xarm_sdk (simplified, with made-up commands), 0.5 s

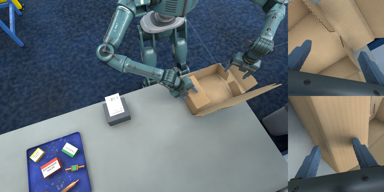R 512 -85 92, 22 59 -77, -5 80 60, 59. L 497 179 133, -2 -1 -100, 72 69 -2, 88. Base. Camera 781 -430 876, -39 13 -91, 33 94 -1
right.set_servo_cartesian([512.4, -85.0, 91.7, 142.4, 12.3, 174.6])
right.set_gripper_position(457)
left.set_servo_cartesian([496.7, 178.6, 133.2, -178.9, -0.4, 133.5])
left.set_gripper_position(683)
base.move(0.0, 0.0, 0.0)

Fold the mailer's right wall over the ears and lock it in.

right.set_servo_cartesian([512.7, -86.2, 89.6, 142.7, 12.1, 174.6])
right.set_gripper_position(454)
left.set_servo_cartesian([496.8, 179.3, 124.3, -178.8, -0.4, 95.0])
